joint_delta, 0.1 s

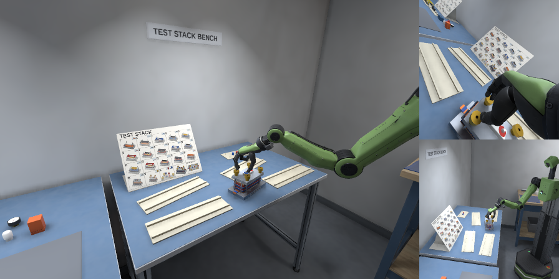R joints 30 5 85 -73 8, 657 -198 141, 10 2 -100, 98 -15 9, 36, tips 15 21 124, 23 72 125, 7 72 125, -10 40 66. Torso joints 790. Base. Camera 539 613 559, 31 -89 -32, -94 -33 1

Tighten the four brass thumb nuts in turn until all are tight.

R528494453526319499t500500500i500500500m500500500r500500500 B500500500
